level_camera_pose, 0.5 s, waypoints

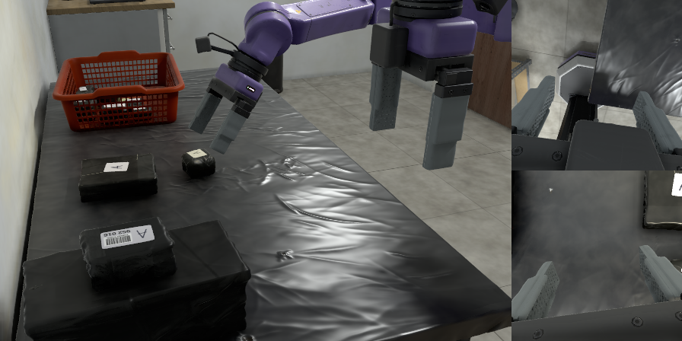R -87 353 855, -51 82 -26, -45 1 89, 94. L 157 208 499, 0 100 0, -30 0 95, 94. Camera 501, 0 44 90, 100 1 0
R478588464449582474455501589094 L539552375500600500470500595094

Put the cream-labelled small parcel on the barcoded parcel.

R478601504450582472452500588094
